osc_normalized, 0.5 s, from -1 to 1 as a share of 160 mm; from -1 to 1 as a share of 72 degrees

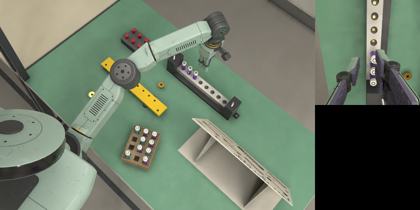R 853 -222 159, 0 0 -100, -98 20 0, 25. Base. Camera 71 -420 1367, 38 20 -90, 52 -85 3

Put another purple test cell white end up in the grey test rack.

[-0.634, 0.086, -0.014, -0.001, -0.001, 0.079, 0.58, 0.000, 0.000, 0.000]
